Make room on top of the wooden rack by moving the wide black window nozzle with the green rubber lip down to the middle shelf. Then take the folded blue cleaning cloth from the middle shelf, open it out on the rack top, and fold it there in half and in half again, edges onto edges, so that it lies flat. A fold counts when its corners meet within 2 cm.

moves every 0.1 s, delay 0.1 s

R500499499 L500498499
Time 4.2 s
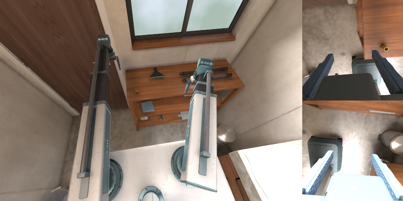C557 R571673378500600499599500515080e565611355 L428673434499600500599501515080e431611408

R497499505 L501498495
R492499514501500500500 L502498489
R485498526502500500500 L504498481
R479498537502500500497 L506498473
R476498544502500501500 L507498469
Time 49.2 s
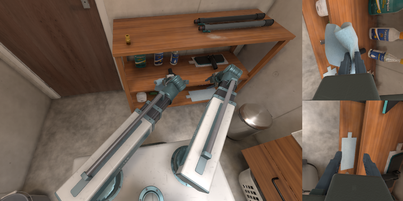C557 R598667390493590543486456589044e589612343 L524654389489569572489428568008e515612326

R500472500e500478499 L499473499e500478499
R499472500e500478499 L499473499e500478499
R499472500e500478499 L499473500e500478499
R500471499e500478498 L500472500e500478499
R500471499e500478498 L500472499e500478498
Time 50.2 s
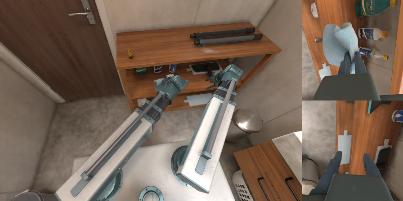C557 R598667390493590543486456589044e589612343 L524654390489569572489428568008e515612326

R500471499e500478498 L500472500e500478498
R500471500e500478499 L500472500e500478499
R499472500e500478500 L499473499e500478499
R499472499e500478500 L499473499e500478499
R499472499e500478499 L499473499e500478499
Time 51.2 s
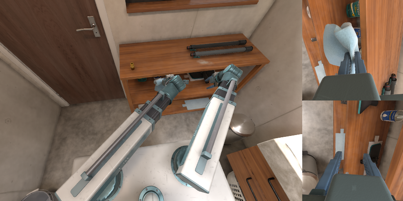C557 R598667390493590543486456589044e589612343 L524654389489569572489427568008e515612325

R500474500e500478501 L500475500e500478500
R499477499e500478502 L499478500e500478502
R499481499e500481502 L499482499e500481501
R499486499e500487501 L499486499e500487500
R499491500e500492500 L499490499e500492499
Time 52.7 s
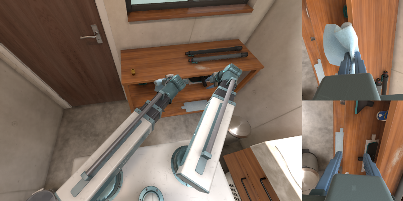C557 R598668390494591542486458590044e589611344 L525654390490570571490428569008e514611326

L517484516510517499500
L523479520512523498500
L526476522514526498500
L527475522514526498500
L525478521512524498500
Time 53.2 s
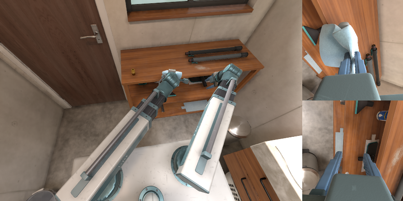C557 R598668390494591542486458590044e589611344 L537645400521555581512417554008e509611328

L521481520510523498500
L518487521507523498500
L516492522504522499500
L515496522502522500500
L516497524502525500500
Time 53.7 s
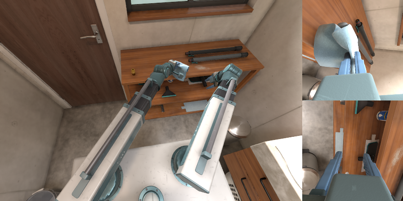C557 R598668390494591542486458590044e589611344 L547640412554546570528411537008e502611343

L518497527501528500500
L518497529501529499500
L518497529501529499500
L516500528501527501500
L515504527501524503500
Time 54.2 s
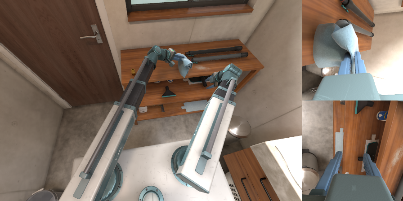C557 R598668390494591542486458590044e589611343 L557640428581546535542411519008e497611378

L512505521500519504500
L508504514500513503500
L504502506500507502500
hold
L499498499
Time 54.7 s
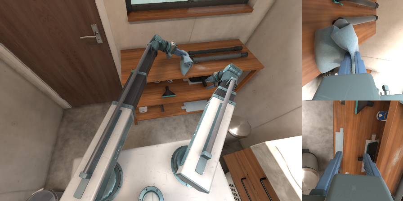C557 R598668390494591542486458590044e589611343 L562643437585550513550414508008e500611404

L499498499
hold
hold
hold
hold
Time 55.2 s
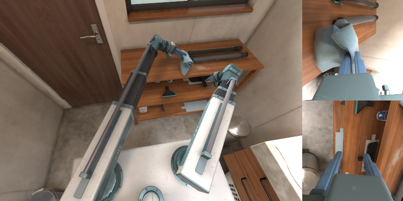C557 R598668390494591542486458590044e589611343 L562642437585550514550414508008e500611404

hold
hold
hold
L492500498500501501500
L484502497500501502500
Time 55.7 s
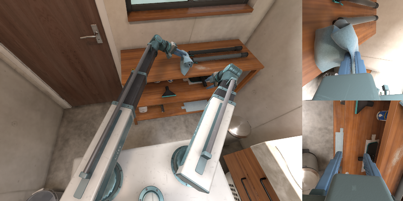C557 R598668390494591542486458590044e589611343 L562643437585550513550414508008e500611404

L475505496500500504500
L469509495500500506500
L466514495499501509500
L468519496498501512500
L471523496498500515500
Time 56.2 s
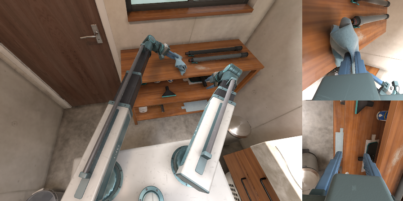C557 R598668390494591542486458590044e589611343 L547648435579560512559420509008e491611403

L474525495498500517500
L478525495498500518500
L482524496497500518500
L486521497497500517500
L490517498498500515500
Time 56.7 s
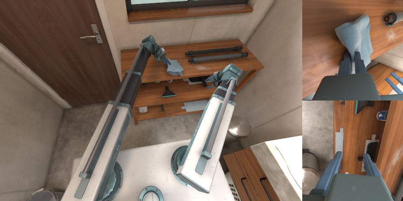C557 R598668390494591542486458590044e589611343 L535661434558581509580441512008e491611403

L492514498498500514500
L493512497498500514500
L494509498498500511500
L495505498499500508500
hold
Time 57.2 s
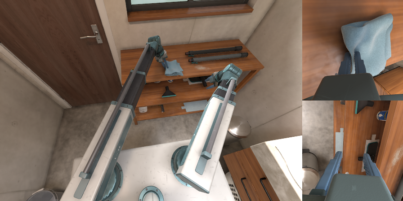C557 R598668390494591541486458590044e589611344 L531668433539592506591461514008e498611405

L498500499500500502500
hold
hold
hold
L497498498500500499510
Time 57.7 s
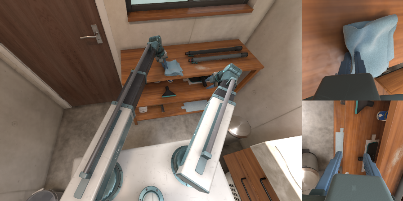C557 R598668390494591541486458590044e589611344 L531669433536593506592463514008e499611405

L495497498500500498526
L493497498500500498500
L493497498500500498500
L495498498
hold
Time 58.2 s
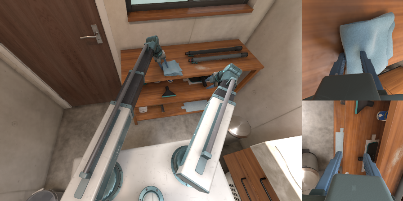C557 R598668390494591541486458590044e589611344 L528668433540592506591460514034e496611405

hold
hold
hold
L499496499504499497500
L499492499508498494500
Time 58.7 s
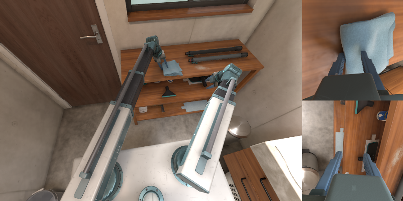C557 R598668390494591541486458590044e589611344 L528668433540591506590460514034e495611405

L498487498512498491500
L499482499515497489505
L503480498518496491500
L509482498519495496518
L516489498519494505500
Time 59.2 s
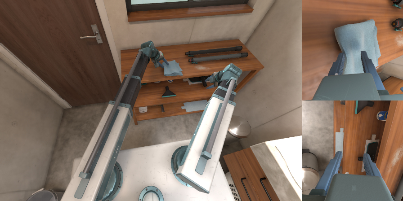C557 R598668390494591541486458590044e589611344 L529661432552580532583444505036e489611391

L522496497518492513521
L525499496516491519500
L525499496513491521504
L524501497508492522500
L523504498502492523500
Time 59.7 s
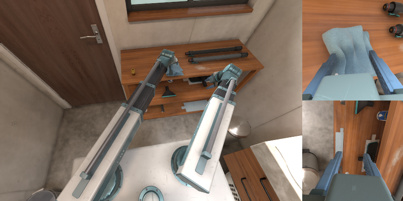C557 R598668390494591541486458590044e589611344 L542659431522577559595469504069e512611373

L522506499498492524500
L519504499496492524500
L515501499495493520500
L510499499496495513500
L504499498498498507500
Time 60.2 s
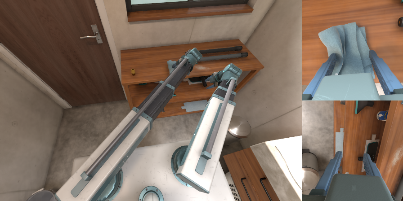C557 R597668390494591541486458590044e588611344 L553662431482581556598509518069e545611376

hold
L499499499500500500500
hold
L499498499501500500500
L497495499503500500500
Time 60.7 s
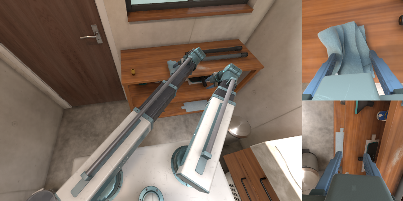C557 R597668390494591541486458590044e588611344 L553662431478581554597513519069e550611377

L496491499507501500500
L497486500511502499500
L500482502513502498500
L507484505511502498500
L512489507507501499500
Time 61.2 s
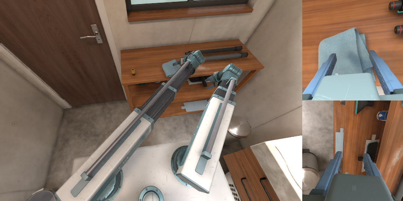C557 R597668390494591541486458590044e588611344 L553656432481572567598508518069e548611371

L513494506503500499500
L510498504
L505499502
hold
L499498499
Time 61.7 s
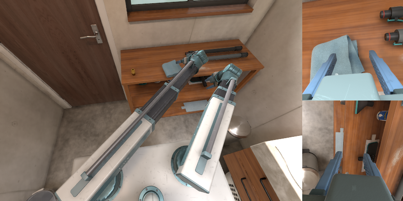C557 R597668390494591541486458590044e588611344 L558654434482569570598507518069e552611372

hold
hold
hold
L498504498497500500500
L497510496492499500506
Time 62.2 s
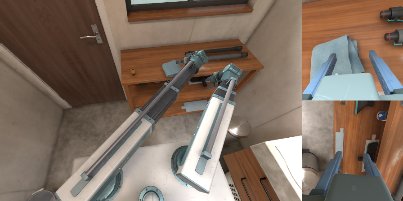C557 R597668390494591541486458590044e588611344 L558655434483570570598507518069e552611372

L496517494487498501500
L496520492483498501504
L497517493485499501500
L498511495489499500500
L498504496
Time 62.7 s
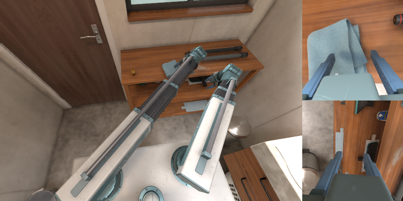C557 R597668390494591541486458590044e588611344 L557664432480584550598513518073e553611380

L498500498
L499499499500500500500
hold
hold
hold
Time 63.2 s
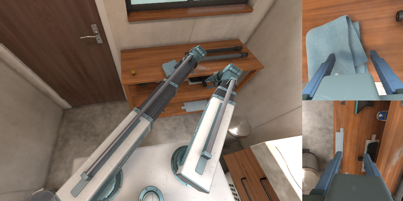C557 R597668390494591541486458590044e588611344 L557665431480586547597513518073e553611382

L498503500497500498500
L498507502493500496500
L498508504492500496500
L498507503492501496500
L498504501495500497500
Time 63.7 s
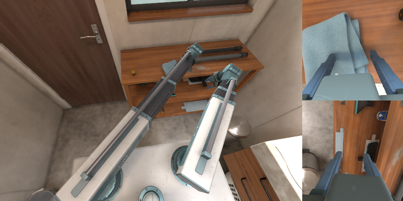C557 R597668390494591541486458590044e588611344 L556668433484591538598510517073e551611388

hold
hold
L497499498500500500490
L495499498500500500481
L494498498
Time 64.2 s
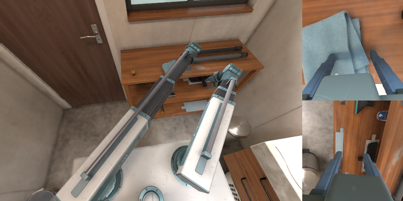C557 R597668390494591541486458590044e588611344 L555669433486593535598509517073e549611391

L494498498501500500472
L494498499
L494499499
L496499499
hold
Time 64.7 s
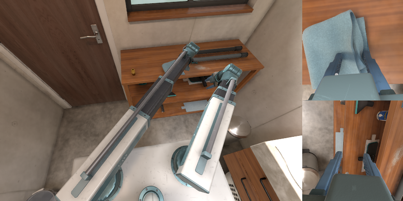C557 R597668390494591541486458590044e588611344 L552669432486592535598509517044e546611390

hold
L496498498501501498490
L493498498502501497490
L492498498502501497490
L494498498502501497500
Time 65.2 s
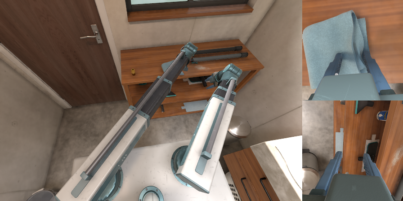C557 R597668390494591541486458590044e589611344 L551669432489592537599506516043e543611389

L494498498503501496490
L493498498502500496490
L496498498502500498490
L498498499501500499490
L499499499500500500492
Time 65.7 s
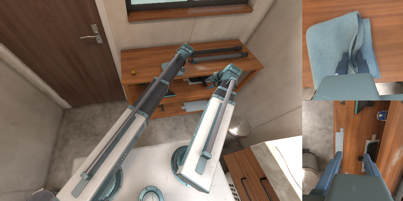C557 R598668390494591541486458590044e589611344 L548668432494591540599500515015e538611386

L499499499500500500493
hold
hold
hold
hold
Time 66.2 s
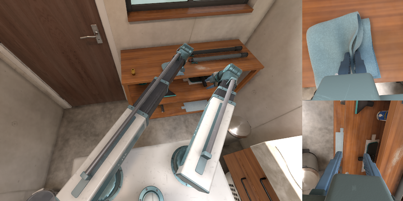C557 R598668390494591541486458590044e589611344 L548668432494592540599500515008e537611386

hold
L497496499504501497500
L495493499507502492500
L491491498507503486500
L489489498506504480500
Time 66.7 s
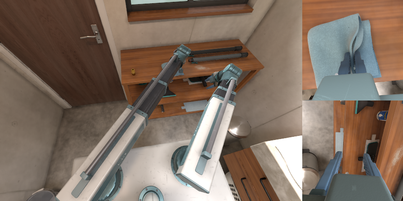C557 R598668390494591541486458590044e588611344 L547667432502589545599491513008e533611383

L488487498504506477500
L488486498501507475500
L485487498496507476500
L482487497492507478500
L479488497488507479500
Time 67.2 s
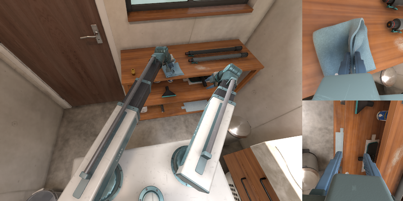C557 R598668390494591541486458590044e589611344 L540661431543580542587452504008e506611380

L477487496485508480500
L476485496484509482500
L474485496486508485500
L470491495490505492500
L466500494494502500500
